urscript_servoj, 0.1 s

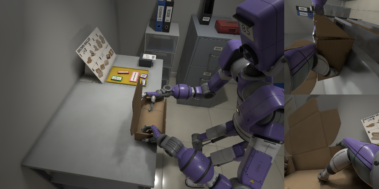R joints 31 12 -7 88 104 -31 -44, 557 -69 30, 37 84 -39, 83 -11 55, 83, tips 28 1 125, 21 99 125, 4 100 125, -13 100 122. L joints 40 47 -27 111 64 -41 -82, 529 161 35, 76 -2 -65, 2 100 0, 17, tips 16 -34 126, 22 -68 128, 4 -63 123, -13 -58 118. Torso joints 422. Base. Camera 519 595 805, 6 -70 -71, -99 -12 4
servoj([0.5434, 0.2108, -0.1220, 1.5273, 1.8211, -0.5437, -0.7632]) # right
rq_move(33) # right
set_thumb([0.028, 0.001, 0.125]) # right
set_index([0.021, 0.099, 0.125]) # right
set_middle([0.004, 0.100, 0.125]) # right
set_ring([-0.013, 0.100, 0.122]) # right
servoj([0.6997, 0.8136, -0.4665, 1.9380, 1.1201, -0.7188, -1.4271]) # left
rq_move(210) # left
set_thumb([0.016, -0.034, 0.126]) # left
set_index([0.022, -0.068, 0.128]) # left
set_middle([0.004, -0.063, 0.123]) # left
set_ring([-0.013, -0.058, 0.118]) # left
set_torso([0.422])
set_base([0.000, 0.000, 0.0000])

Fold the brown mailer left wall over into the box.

servoj([0.5422, 0.1991, -0.1174, 1.5026, 1.8256, -0.5572, -0.8027]) # right
rq_move(0) # right
set_thumb([0.014, -0.017, 0.120]) # right
servoj([0.6921, 0.8045, -0.4805, 1.8894, 1.1508, -0.6867, -1.4835]) # left
rq_move(247) # left
set_thumb([0.012, -0.042, 0.122]) # left
set_index([0.022, -0.064, 0.127]) # left
set_middle([0.004, -0.053, 0.118]) # left
set_ring([-0.011, -0.047, 0.112]) # left
set_torso([0.421])
set_base([0.000, 0.000, -0.0006])
